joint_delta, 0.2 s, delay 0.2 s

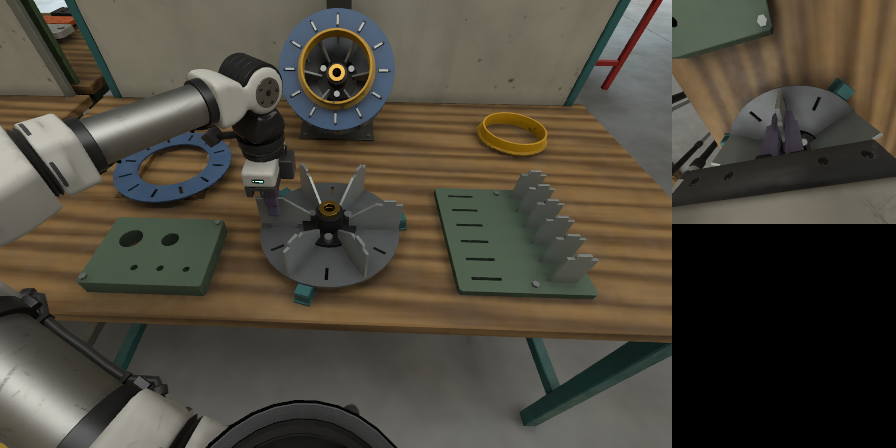R joints -55 109 85 111 71 88 -129, 690 -24 81, 0 0 -100, 96 -29 0, 5. Torso joints 549. Base. Camera 247 -21 499, 66 -18 -73, -26 -97 0

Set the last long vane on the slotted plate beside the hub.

R500497505502504496499495
